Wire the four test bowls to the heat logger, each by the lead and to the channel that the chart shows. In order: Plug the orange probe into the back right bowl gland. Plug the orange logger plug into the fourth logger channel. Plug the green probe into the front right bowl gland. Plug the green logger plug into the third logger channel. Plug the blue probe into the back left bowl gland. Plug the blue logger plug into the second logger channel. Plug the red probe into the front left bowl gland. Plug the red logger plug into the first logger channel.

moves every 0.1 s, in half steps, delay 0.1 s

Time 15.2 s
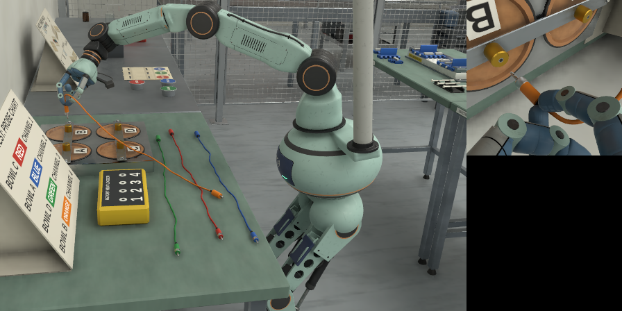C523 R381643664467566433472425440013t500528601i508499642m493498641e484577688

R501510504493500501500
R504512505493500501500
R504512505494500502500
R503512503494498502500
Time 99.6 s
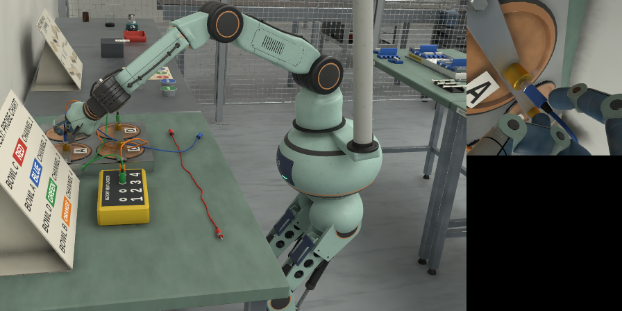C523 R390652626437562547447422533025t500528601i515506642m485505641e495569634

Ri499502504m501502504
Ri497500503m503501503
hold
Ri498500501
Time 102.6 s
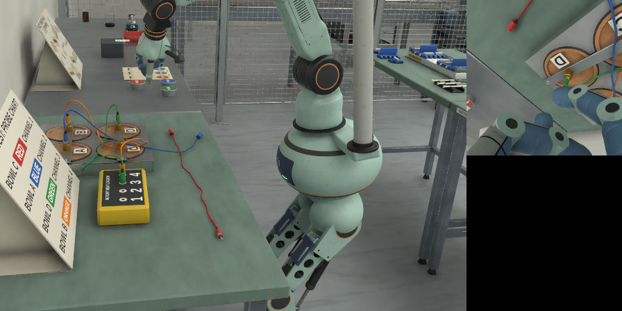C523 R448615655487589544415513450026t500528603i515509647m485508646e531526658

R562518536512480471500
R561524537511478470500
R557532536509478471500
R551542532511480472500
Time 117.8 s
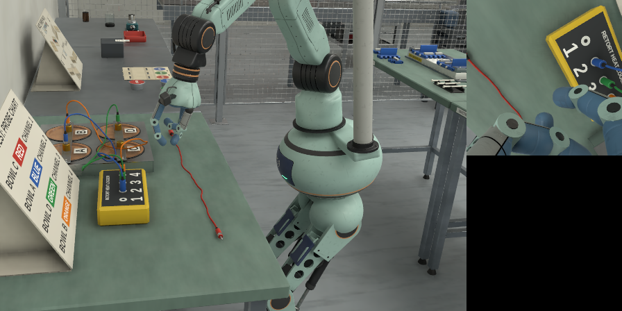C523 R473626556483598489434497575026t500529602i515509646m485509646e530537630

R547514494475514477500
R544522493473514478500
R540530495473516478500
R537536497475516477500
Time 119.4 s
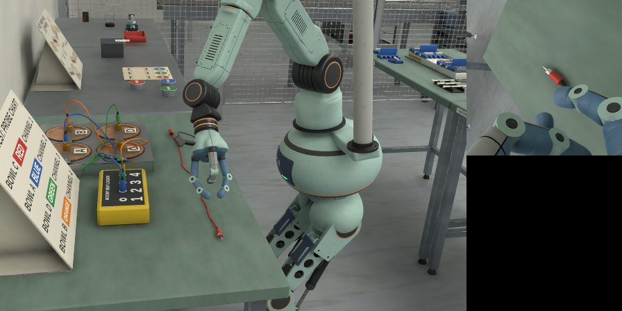C523 R498655550518571432483570569026t500529602i515509646m485509646e522540633

hold
hold
R504510489498500501500
R506522479
R508538472499498498500
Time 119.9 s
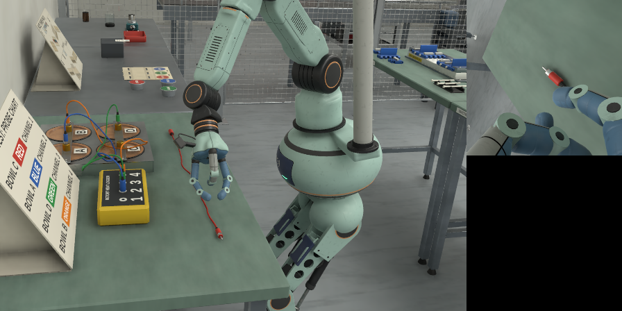C523 R499656549517571432483570569026t500529602i515509646m485509646e521541632

R508548469497496500500
R505546475
R503536485
R502528493
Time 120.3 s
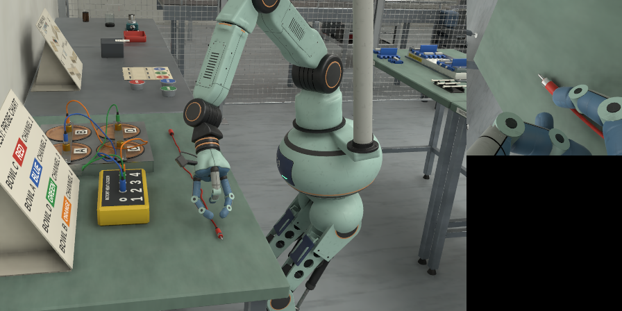C523 R500665543519570431481571568026t500529602i515509646m485509646e518549625

R502522499
R499516498
R500512500
R500510500
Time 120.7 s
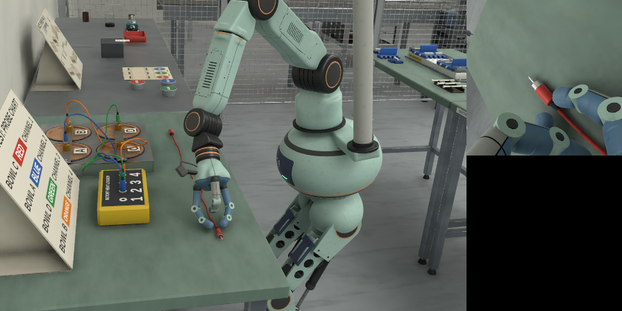C523 R501670542519570431481571568026t500529602i515509646m485509646e516552623

R500508500
hold
R500502500
Ri500500501m500501501
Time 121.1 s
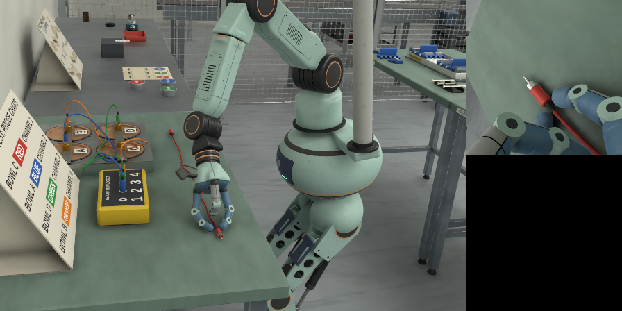C523 R501672542519570431481571568026t500528602i515508646m485508646e516553622

Ri500501501
R500502500m500502501
R500506500i501502501m500503501
R499510498i501503501
R499510498i502504501m499505501
Ri502506501m499507501
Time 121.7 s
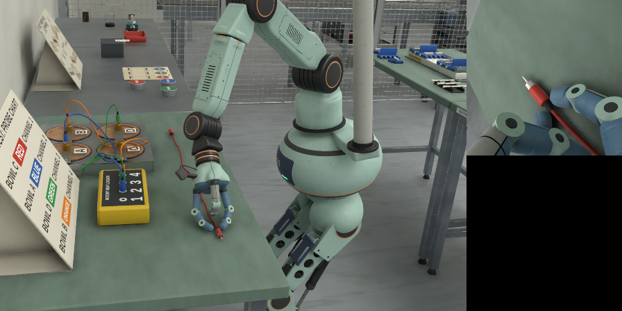C523 R500672542519570431481571567024t500529602i514507646m485506646e515554622

hold
hold
R502506499
R502504499
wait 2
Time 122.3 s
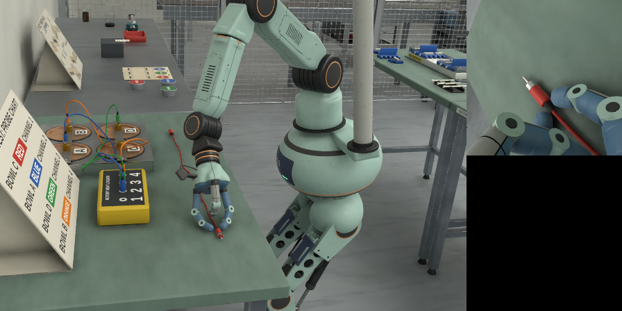C523 R501672542519570431482571567025t500529602i515507646m486507646e515554622

Ri491495499m509496499
Ri483491491m518491489
Ri484492491m517491489
Rm512494491
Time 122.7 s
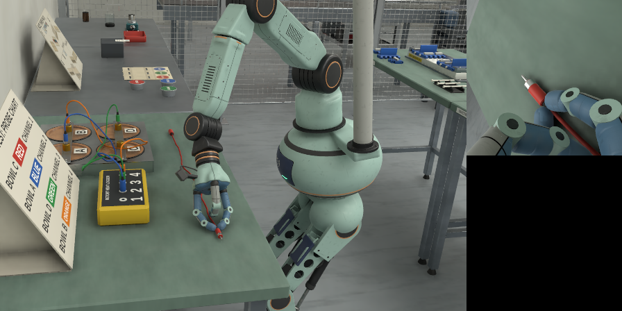C523 R501673542519570431482571568014t500529602i508503644m492503643e515554622

Ri491499495m509499495
Ri491501496m509501496
Rt500500499
Ri491500496
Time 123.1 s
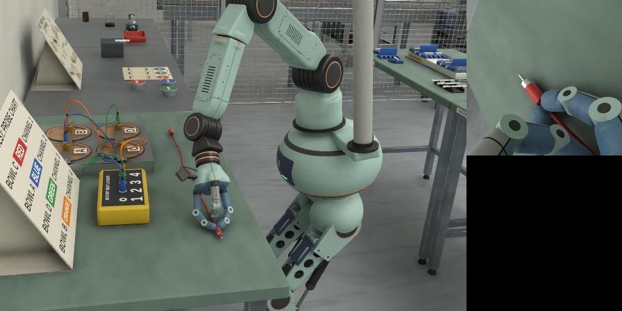C523 R501673542519570431481571568014t500528602i508501643m493501642e515554622

hold
Rm508500497
hold
hold
Rt500500501i482494487m518493487
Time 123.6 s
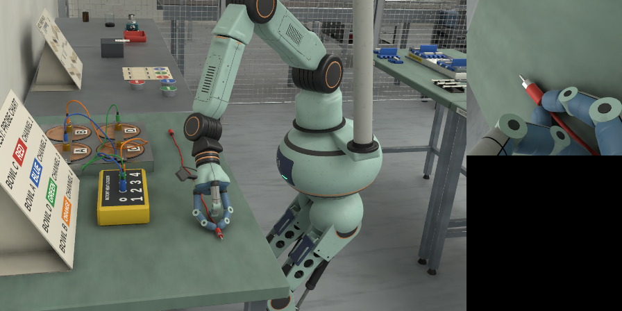C523 R501673542519570431481571568014t500529601i508502643m492502643e515554622

hold
Ri482494488m517494488
Ri483497490m516498490
Rt500500499i483499490
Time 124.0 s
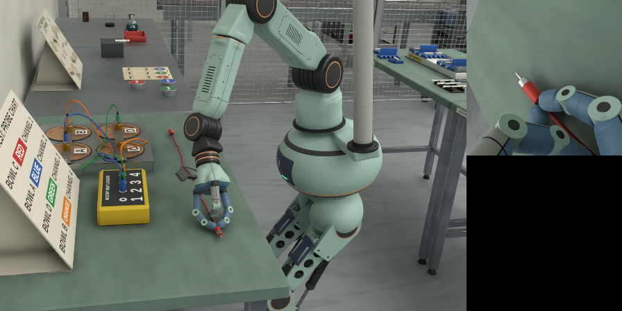C523 R501673542519570431481571568013t500528602i508499642m493498641e515554622

Rm516499491
hold
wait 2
R498490501
R498476504
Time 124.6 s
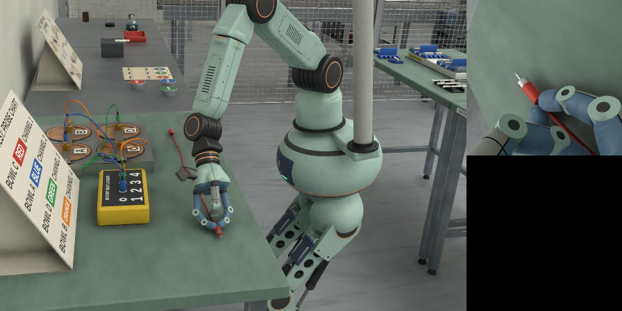C523 R501673542519570431481571568013t500529601i508499642m493498641e515554622

R497458508507498502500
R496440511514498504500
R497420515519498507500
R494406521525498508500
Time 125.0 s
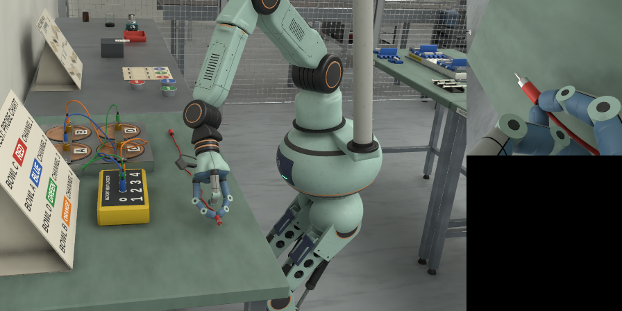C523 R500666543518573434480569570013t500528601i508499642m493498641e519547626

R488398523528498508500
R484398524528498508500
R480400525528496511500
R477400528528496511500
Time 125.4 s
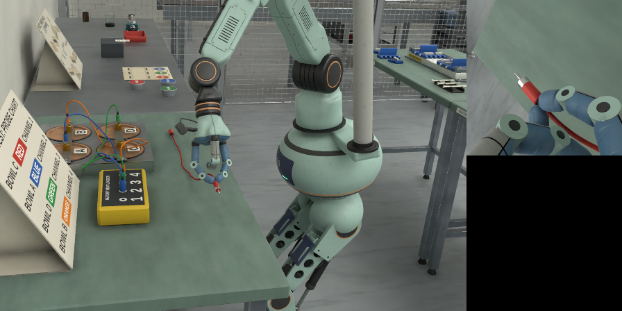C523 R497643548514585449475553581013t500529601i508499642m493498641e529535635

R472406535529498509500
R466412543529498509500
R458424552529498509500
R450436561529498509500
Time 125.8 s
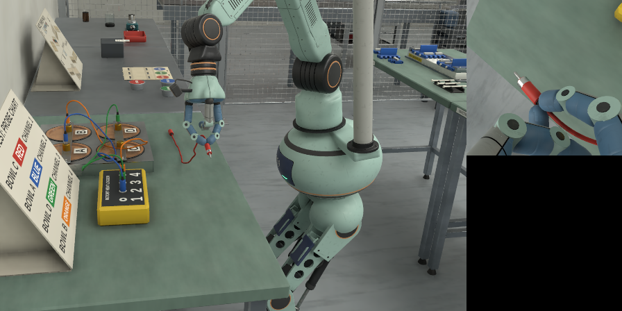C523 R491623556508594467470534589013t500529601i508499642m493498641e535529641

R442450571529498509500
R438462575528498508500
R436474579528498508500
R437484577529496509500
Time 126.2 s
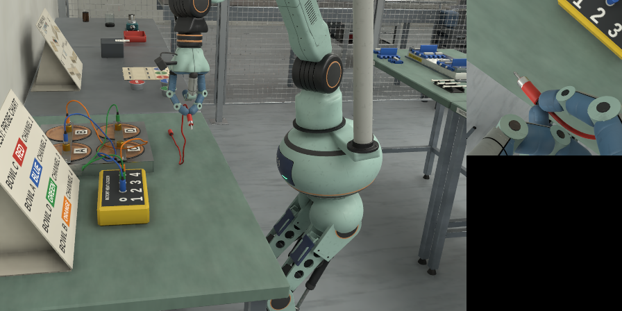C523 R478611571501599486467513594013t500528601i508499642m493498641e534528643

R436492579528496511500
R434496580529498509500
R434500580529498509500
R434502580529498509500
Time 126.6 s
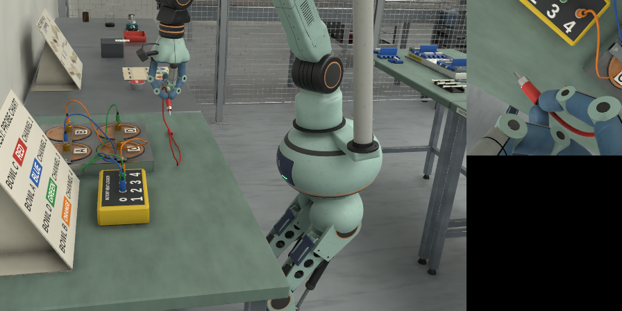C523 R464609589494600506465492593013t500529601i508499642m493498641e531530644

R434506580529498509500
R434506580528496511500
R434510580528496511500
R434512580529498509500
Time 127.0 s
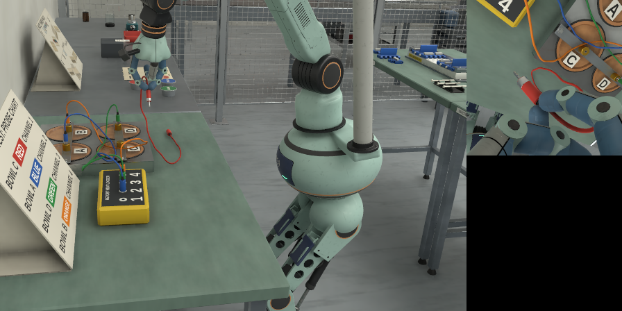C523 R450609607487596525465472589013t500528601i508499642m493498641e526533644

R434518580529498509500
R436528576526498509500
R442548568528498511500
R455570555529496509500
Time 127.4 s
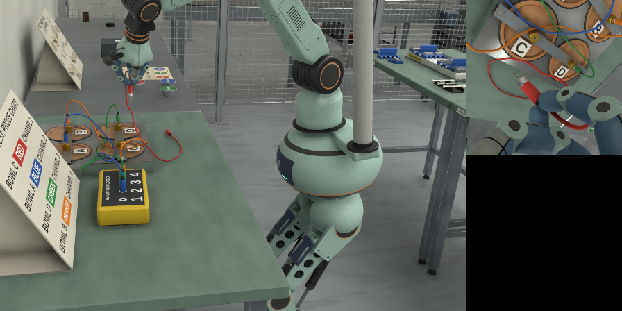C523 R435612624480588543467452581013t500529601i508499642m493498641e519537644

R469590537529496509500
R481602524526498509500
R491594511522498507500
R495578504516498507500
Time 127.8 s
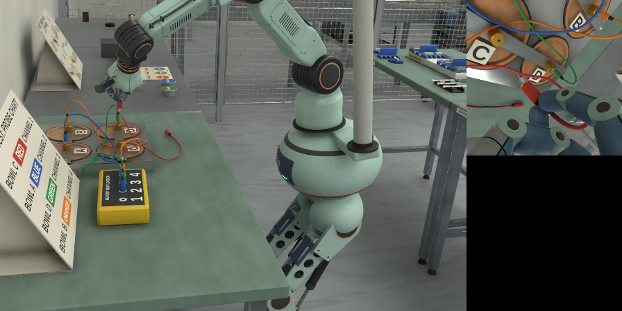C523 R428626633474578557469437571013t500529601i508499642m493498641e511545640

R498558501508498503500
R500538503
R501520502
hold
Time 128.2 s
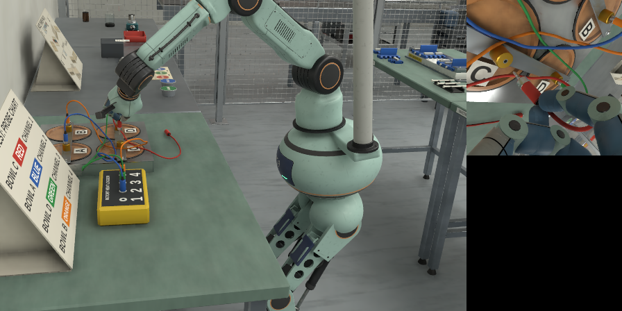C523 R427642634471571564470429564013t500528601i508499642m493498641e507552636

hold
hold
hold
hold
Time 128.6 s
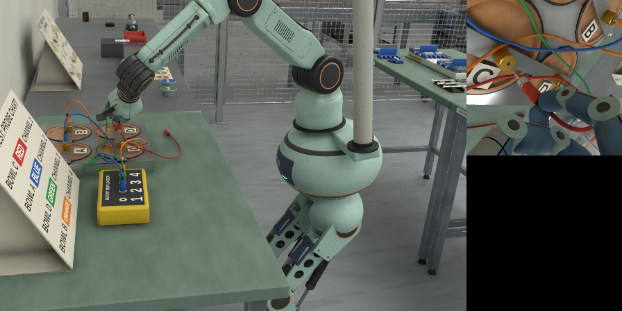C523 R427643634471571564470429564013t500529601i508499642m493498641e507552636

hold
hold
R500500500501500502500
R500506500506500500500
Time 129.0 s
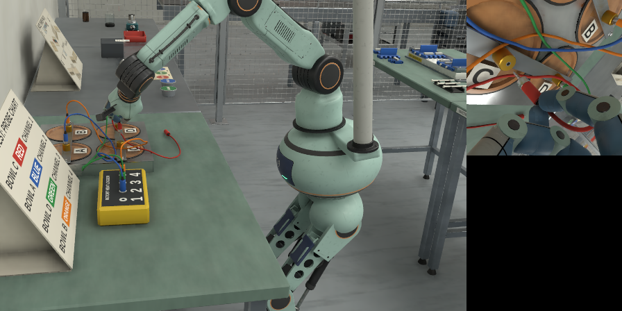C523 R427643634471571564470429564013t500528601i508499642m493498641e507552636

R500510500508500501500
R500512500508500501500
R500512500508500501500
R500512500507500502500
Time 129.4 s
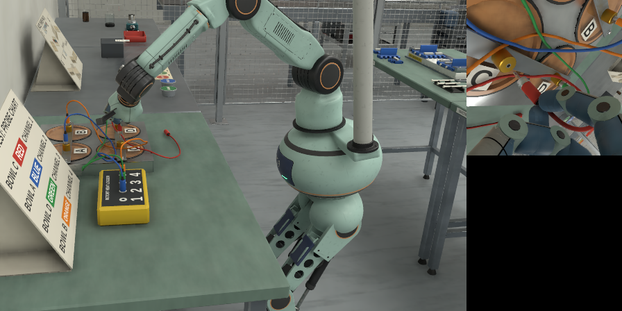C523 R427644635470568568471426561013t500529601i508499642m493498641e506554634

R500510500
R500508500
R500508500
R500508500
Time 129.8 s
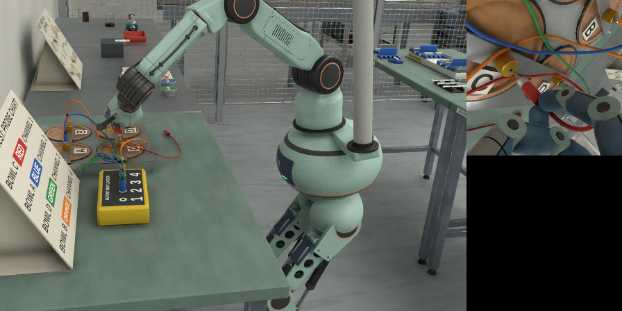C523 R427647635470565570471424558013t500529601i508499642m493498641e505556633

R500508500
R500508500
R500508500
R500508500
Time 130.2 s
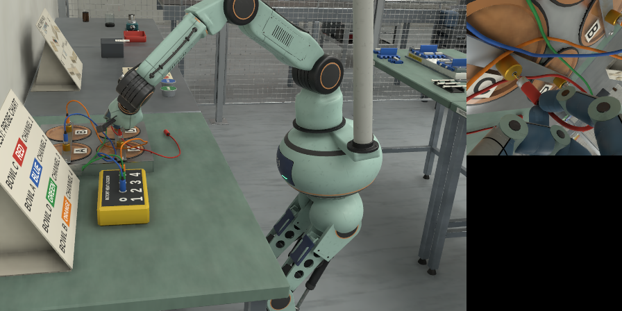C523 R427648635470565570471424559013t500528601i508499642m493498641e504557633

R500498500
hold
hold
hold
